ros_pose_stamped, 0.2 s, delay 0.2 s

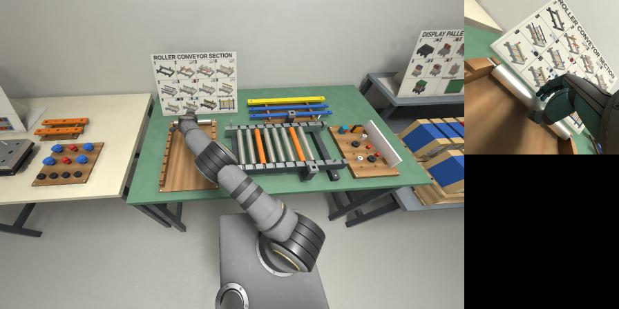R 663 310 842, 34 0 -94, 94 0 34, 31, tips 13 18 104, 20 61 105, 6 62 105. Base. Camera 11 154 1466, 57 -4 -82, -7 -100 0
pose: {position: {x: 0.6633, y: 0.3105, z: 0.8424}, orientation: {x: 0.698, y: 0.695, z: 0.122, w: 0.122}}
gripper: {position: 0.0312}
thumb: {thumb_x: 0.0129, thumb_y: 0.0177, thumb_z: 0.1043}
index: {index_x: 0.0196, index_y: 0.0613, index_z: 0.1053}
middle: {middle_x: 0.0058, middle_y: 0.0617, middle_z: 0.1054}
base: {forward: 0.0000, left: 0.0000, turn_left: 0.000}

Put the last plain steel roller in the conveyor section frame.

pose: {position: {x: 0.6634, y: 0.3104, z: 0.8390}, orientation: {x: 0.698, y: 0.695, z: 0.122, w: 0.122}}
gripper: {position: 0.0253}
thumb: {thumb_x: 0.0129, thumb_y: 0.0227, thumb_z: 0.1044}
index: {index_x: 0.0196, index_y: 0.0563, index_z: 0.1054}
middle: {middle_x: 0.0058, middle_y: 0.0567, middle_z: 0.1054}
